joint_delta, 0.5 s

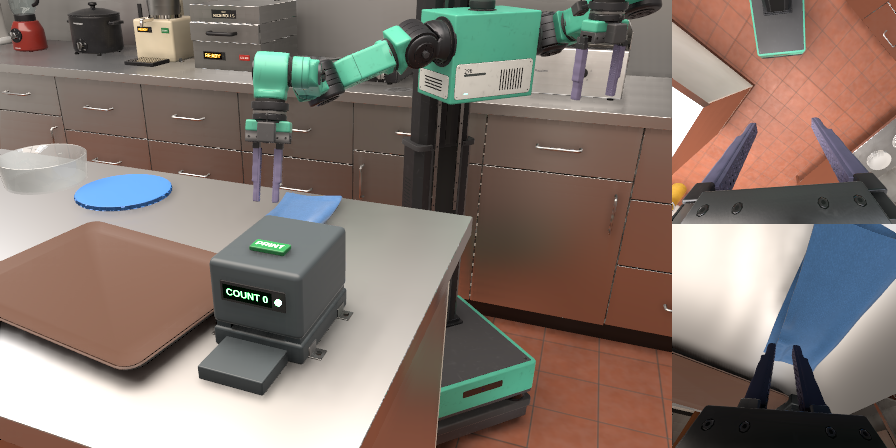R joints -19 69 42 81 63 -90 2, 345 -665 65, 25 -17 -95, 44 90 -5, 24. L joints 116 17 -87 88 115 -100 74, 451 -4 222, 0 0 -100, 0 100 0, 80. Torso joints 758. Camera 1378 -964 486, -84 36 -41, 39 92 0

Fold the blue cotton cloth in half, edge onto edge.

R375408666657535336036500 L499500499501499502500500 T501
